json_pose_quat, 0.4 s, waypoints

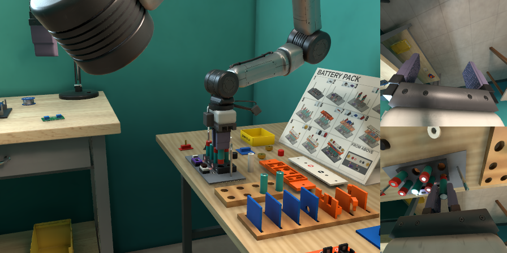R 216 -213 97, 0 0 -100, -51 86 0, 17. L 442 193 394, 0 0 -100, 0 100 0, 94. Base. Camera 56 836 439, 22 -94 -26, -97 -23 -1
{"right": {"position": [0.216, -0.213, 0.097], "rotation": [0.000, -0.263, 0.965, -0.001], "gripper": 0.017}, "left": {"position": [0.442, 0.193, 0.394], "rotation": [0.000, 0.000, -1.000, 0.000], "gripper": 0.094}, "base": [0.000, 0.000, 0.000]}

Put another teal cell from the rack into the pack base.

{"right": {"position": [0.217, -0.214, 0.088], "gripper": 0.008}}
